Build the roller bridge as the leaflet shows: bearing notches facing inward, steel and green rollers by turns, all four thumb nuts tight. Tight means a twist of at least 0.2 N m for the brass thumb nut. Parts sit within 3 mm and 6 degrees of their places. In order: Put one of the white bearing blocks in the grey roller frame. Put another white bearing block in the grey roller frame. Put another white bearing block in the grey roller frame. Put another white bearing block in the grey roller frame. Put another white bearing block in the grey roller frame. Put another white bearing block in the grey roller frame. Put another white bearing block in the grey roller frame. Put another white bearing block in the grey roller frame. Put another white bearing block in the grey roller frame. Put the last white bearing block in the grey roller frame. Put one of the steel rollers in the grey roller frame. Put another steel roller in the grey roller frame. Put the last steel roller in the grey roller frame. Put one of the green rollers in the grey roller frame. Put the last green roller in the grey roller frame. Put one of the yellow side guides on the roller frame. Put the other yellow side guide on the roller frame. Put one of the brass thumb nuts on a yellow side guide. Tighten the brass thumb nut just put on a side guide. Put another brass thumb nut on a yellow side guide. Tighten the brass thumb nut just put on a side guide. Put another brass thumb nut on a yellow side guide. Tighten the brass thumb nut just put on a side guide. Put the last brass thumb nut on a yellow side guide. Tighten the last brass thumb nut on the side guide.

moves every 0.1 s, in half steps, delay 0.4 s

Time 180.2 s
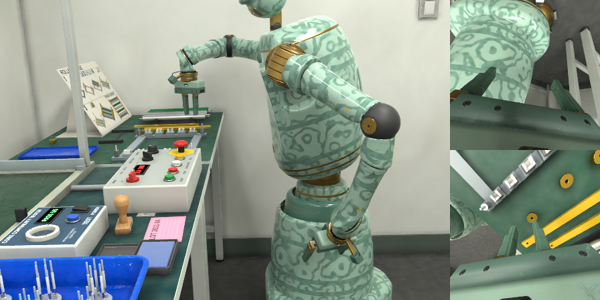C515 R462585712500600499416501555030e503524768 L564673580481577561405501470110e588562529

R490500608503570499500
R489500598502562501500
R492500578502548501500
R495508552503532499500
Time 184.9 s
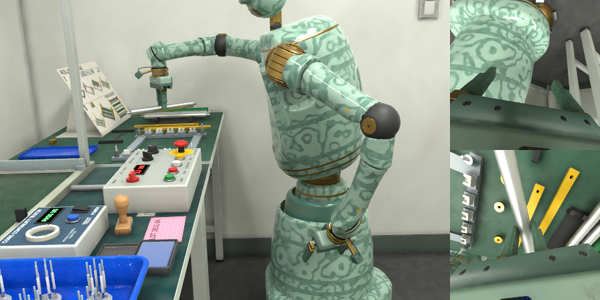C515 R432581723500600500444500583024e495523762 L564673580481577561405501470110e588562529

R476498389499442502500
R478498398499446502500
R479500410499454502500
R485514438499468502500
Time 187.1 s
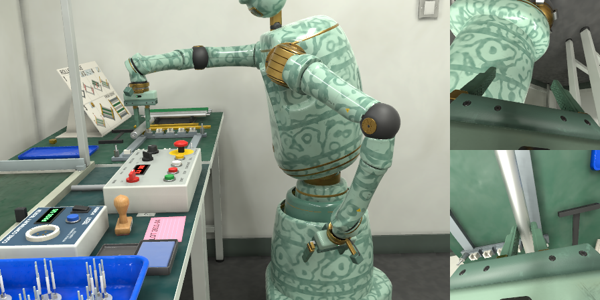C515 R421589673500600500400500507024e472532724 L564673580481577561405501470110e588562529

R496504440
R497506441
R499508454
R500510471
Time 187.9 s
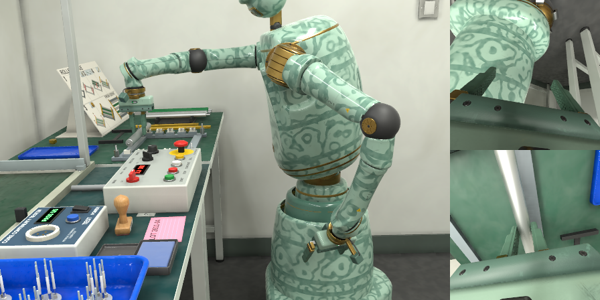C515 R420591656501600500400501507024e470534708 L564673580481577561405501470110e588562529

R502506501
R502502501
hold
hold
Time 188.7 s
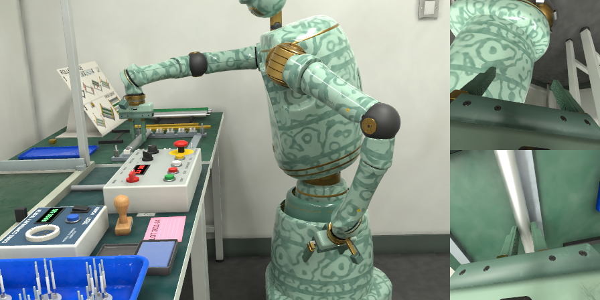C515 R419596655500600500400500507024e470537706 L564673580481577561405501470110e588562529

hold
R500490500
R500476500
R500458507500496500500
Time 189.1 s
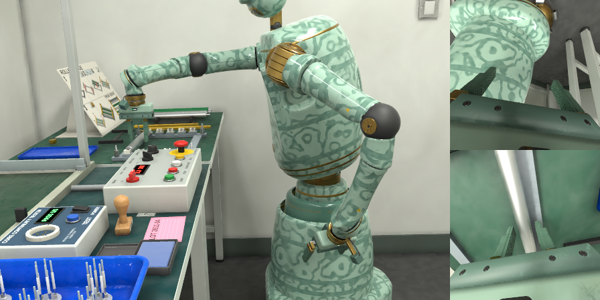C515 R420597655500600500400500507032e470537706 L564673580481577561405501470110e588562529

R500444522500492500500
R502450544500482500500e502468544
R505470574500470500500
R504490598500462500500
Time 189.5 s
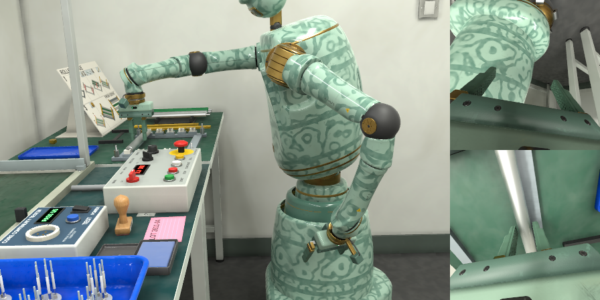C515 R419595655500600500400500507030e470536707 L564673580481577561405501470110e588562529

R504498609501456498500
R504500616501454498500
R503500618500452500500
R503502621500452500500
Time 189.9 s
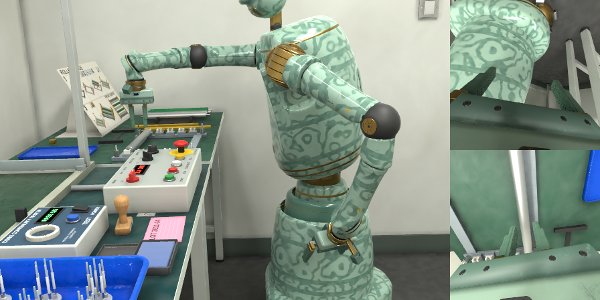C515 R420585665499600500400499493030e471530717 L564673580481577561405501470110e588562529

R504500619501454498500
R505500618501454498500
R504500616500452500500
R504500616500452500500
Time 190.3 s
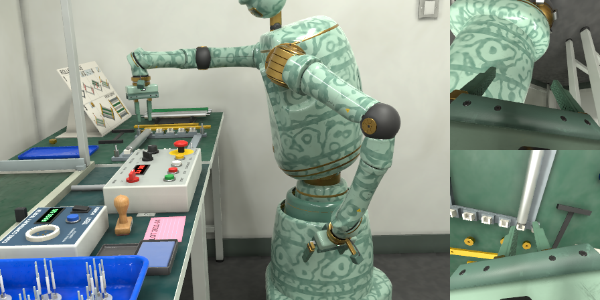C515 R420585690499600500409499459030e476534736 L564673580481577561405501470110e588562529

R504500616502454501500
R504500616502454501500
R504500616503452499500
R503498618502452501500
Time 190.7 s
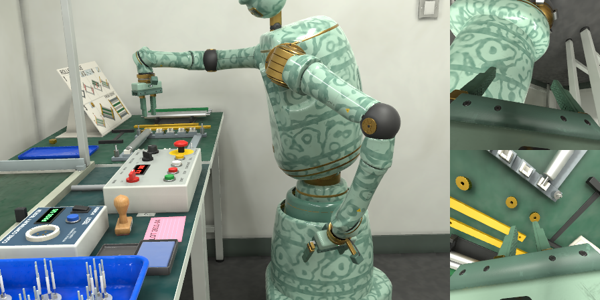C515 R420585716500600499430499429030e485538750 L564673580481577561405501470110e588562529

R503498618500454500500
R501498605500458500500
R503500585502466501500
R503508559502476501500
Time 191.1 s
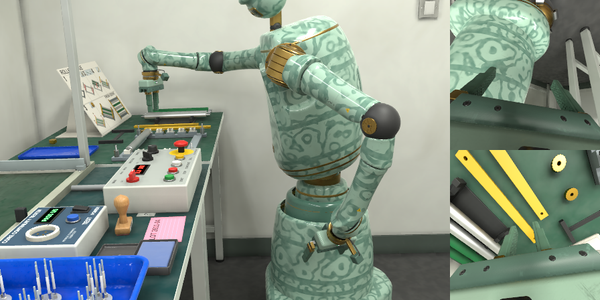C515 R421585741500600500460500409030e491540758 L564673580481577561405501470110e588562529

R499518531502488501500
R498520511502496501500
hold
hold
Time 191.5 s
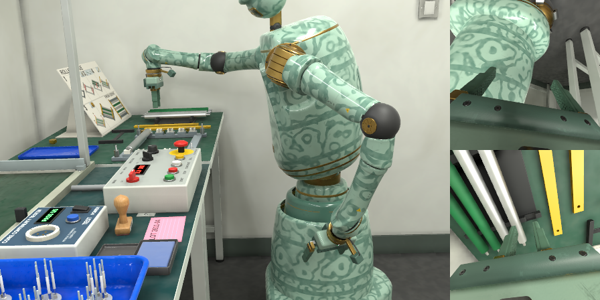C515 R421585764500600499490499401030e493541760 L564673580481577561405501470110e588562529

hold
hold
hold
R503486499500504500500e502488504
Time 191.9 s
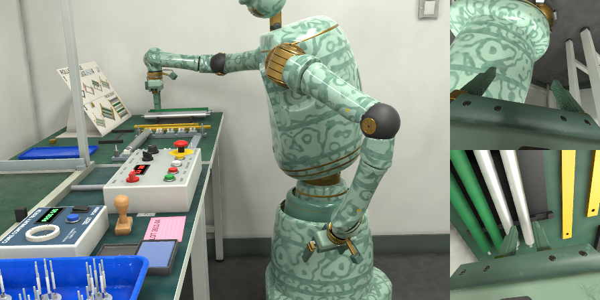C515 R421588768500600500496500400030e493542760 L564673580481577561405501470110e588562529

R504474500500510500500e503480507
R510480499500528500500
R516494498500548500500
R522498500500568500500
R527498498500580500500
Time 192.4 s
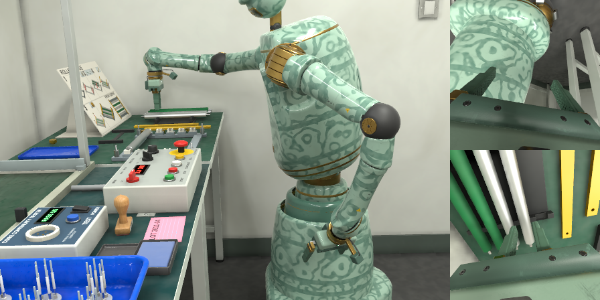C515 R421587768500600500494500400030e493541760 L564673580481577561405501470110e588562529

R529498500500586500500
R529498500498586499500
R529498500498586499500
R528498497500588500500
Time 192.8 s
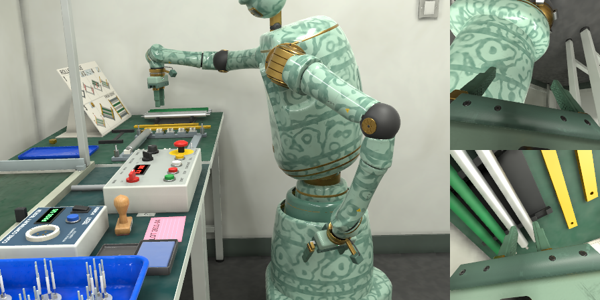C515 R424585768500600500460500408030e497539764 L564673580481577561405501470110e588562529

R530500498500588500500
R529500500498586499500
R529498500498586499500
R527498498500586500500
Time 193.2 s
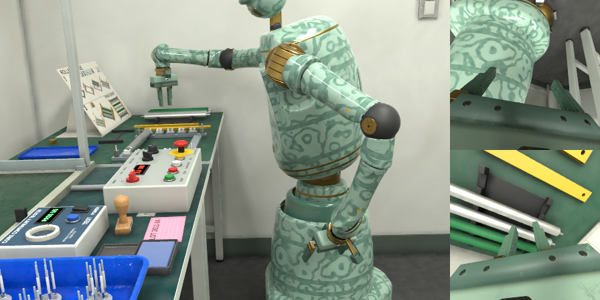C515 R430585769500600500412500452030e504538769 L564673580481577561405501470110e588562529

R528498497498586499500
R528498497498586499500e527484513
R529498500500586500500
R529498500500586500500
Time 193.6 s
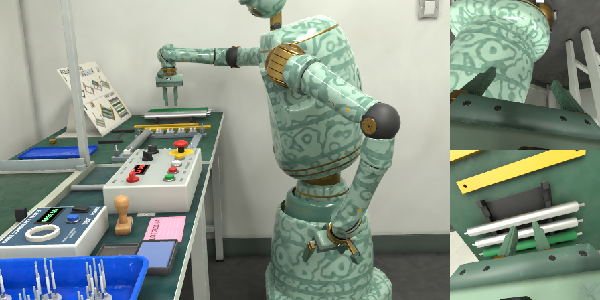C515 R437585769500600500401500516030e510536773 L564673580481577561405501470110e588562529

R527500498498586499500
R527500498498584499500
R524500499500572500500
R519502500500556500500
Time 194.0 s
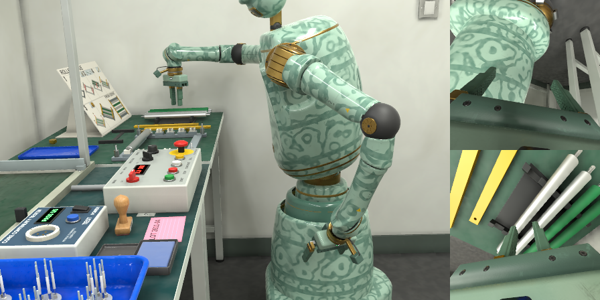C515 R444584769499600500433499574030e516533776 L564673580481577561405501470110e588562529

R512512500498534499500
R506522499498516499500
R503516499
hold
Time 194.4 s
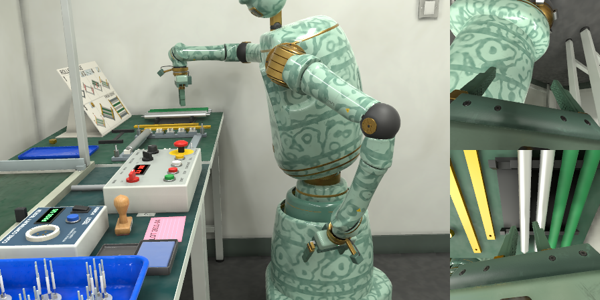C515 R450585768499600500488499599030e521532778 L564673580481577561405501470110e588562529

R500500500
hold
hold
hold
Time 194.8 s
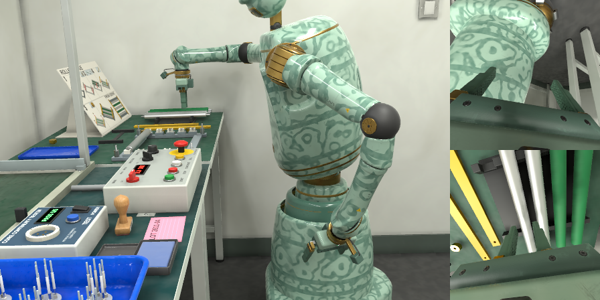C515 R452588768500600500505500600030e523533779 L564673580481577561405501470110e588562529

R501498498
hold
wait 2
R500486496
R499474487500498500500
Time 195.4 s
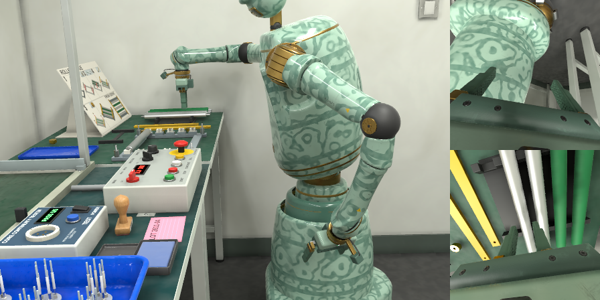C515 R452588768500600500505500600030e522533779 L564673580481577561405501470110e588562529

R493480467500492500500
R485492445500486500500
R480498428500484500500
R480500423500484500500
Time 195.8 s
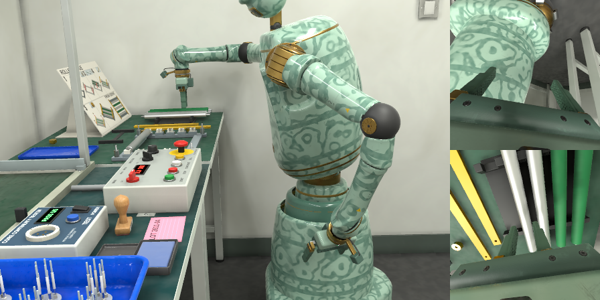C515 R452586767500600500504500600030e522533779 L564673580481577561405501470110e588562529

R485500438500486500500e466494486
R492500461500490500500
R495500482
hold
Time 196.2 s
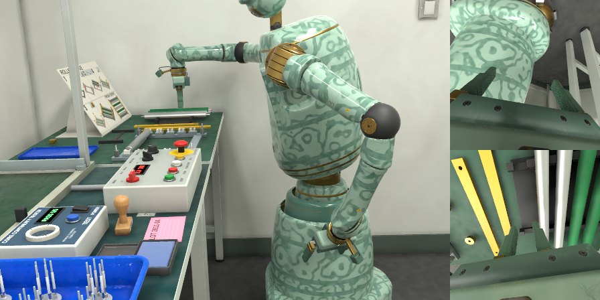C515 R448584755500600500494500600030e518532777 L564673580481577561405501470110e588562529

hold
hold
B501500494
B506500480
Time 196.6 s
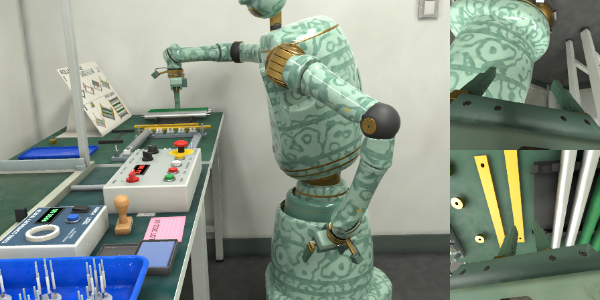C515 R446585747500600500488500599030e512531775 L564673580481577561405501470110e588562529

B511501464
B514501453
B514501453
B511501463
B505500481
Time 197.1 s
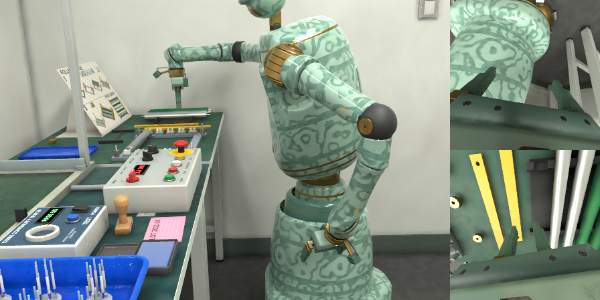C515 R448584751500600500491500600030e515531776 L561673581483577562404501472110e583562529

hold
hold
hold
hold
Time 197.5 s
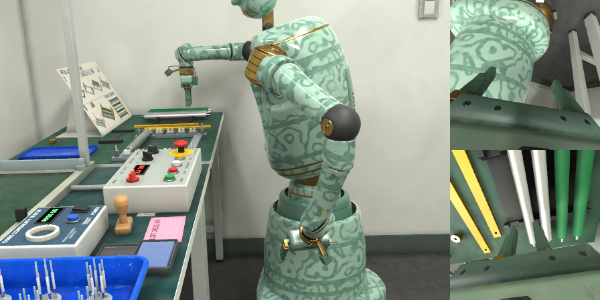C515 R458585767500600500504500600030e527531783 L547673583491577563401501485110e563562529

hold
R493502500
R481506500
R461510501
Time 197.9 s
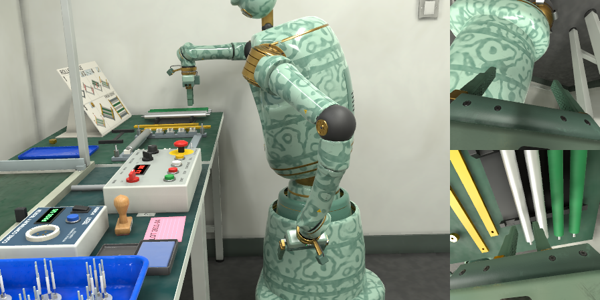C515 R459585768500600500505500600030e528531784 L547673584492577563401501486110e561562529

R446512503
R441516503
R445518500
R461518501
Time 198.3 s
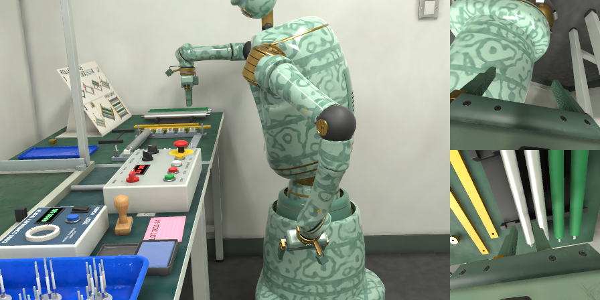C515 R457586768500600500505500600030e526532783 L547673584492577563401501486110e562562529

R477520502
R490526501
R496530500
R500524500
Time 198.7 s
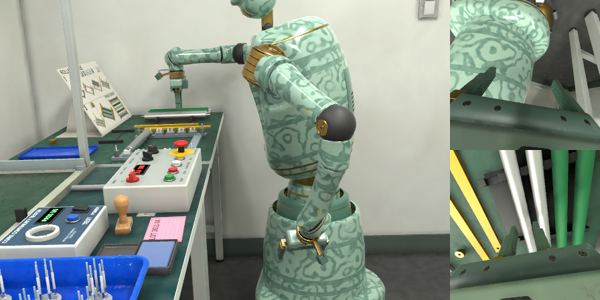C515 R444589768501600500505500600030e515534778 L547673584492577563401501486110e562562529

R502514501
R502506501
hold
hold
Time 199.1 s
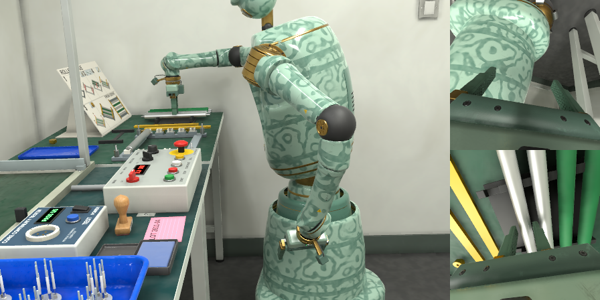C515 R441595768500600500505500600030e512536776 L547673584492577563401501486110e562562529

R501498498500500500485
hold
hold
hold
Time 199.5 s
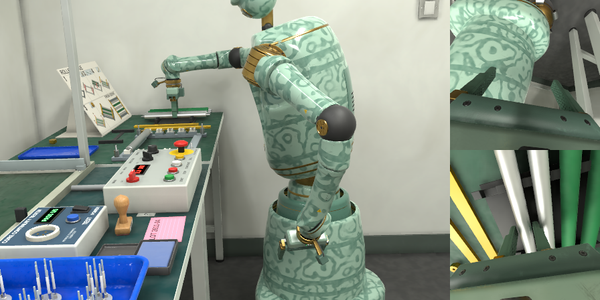C515 R441597769500600500505500600030e512537776 L547673584492577563401501486110e562562529

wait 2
R501486498
R501470498
R500446500
R499430497
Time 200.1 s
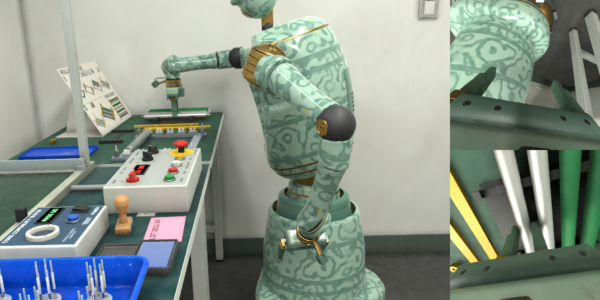C515 R441597769500600500505500600024e512537776 L547673584492577563401501486110e562562529

R500434488500496500500
R500452474500488500500
R501474446500474500500
R502492416500462500500
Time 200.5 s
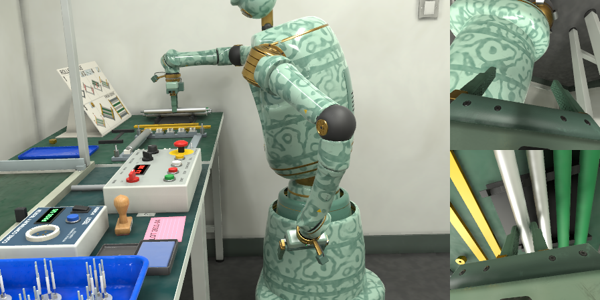C515 R441589768500600500505500600024e512535777 L547673584492577563401501486110e562562529

R503496392500452500500
R503496381498446499500
R505498377498444499500
R506500376500444500500
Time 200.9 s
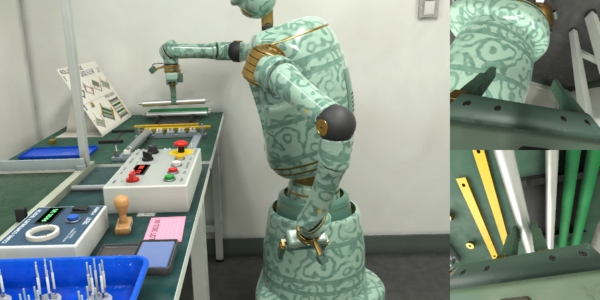C515 R441581760500600500490500600024e511530776 L547673584492577563401501486110e562562529

R505498377500444500500
R505496377497444501500
R505498377497444501500
R505498377500446500500
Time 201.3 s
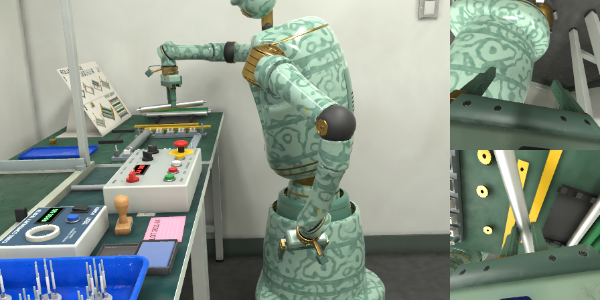C515 R442581734500600500451500587024e504531771 L547673584492577563401501486110e562562529

R504498379500446500500
R505496382499444502500
R504496386499448502500
R504500398500454500500
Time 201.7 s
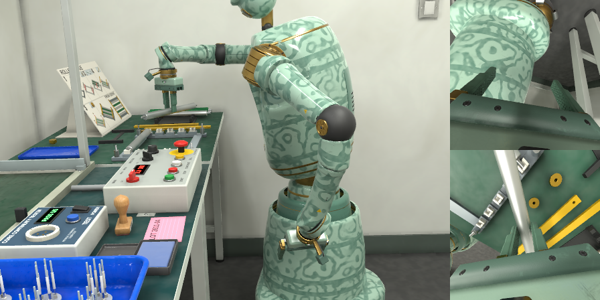C515 R443581706500600500419500558024e493532761 L547673584492577563401501486110e562562529

R501510425500466500500
R500522455497480501500
R500530481497490501500
R500530496
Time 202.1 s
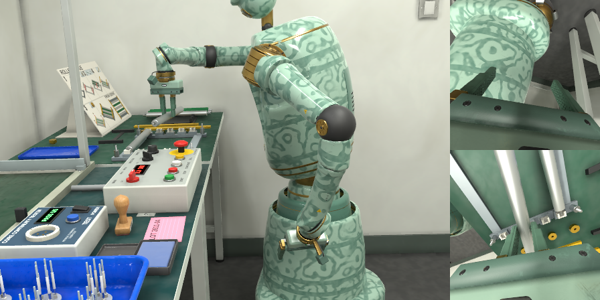C515 R443581680500600500402500521024e482533744 L547673584492577563401501486110e562562529

R502516501
hold
hold
R500498500
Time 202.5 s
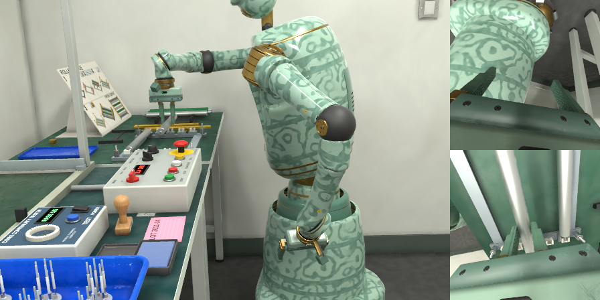C515 R443587671500600499400500506024e478537735 L547673584492577563401501486110e562562529

hold
R498498492
R496500481
R493502462
R491504447
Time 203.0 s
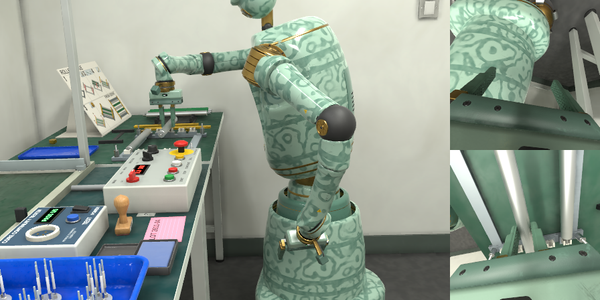C515 R444588671500600499400500506024e478539735 L547673584492577563401501486110e562562529

R491504440
R489504443499502502500
R492508457e495514456
R497512472
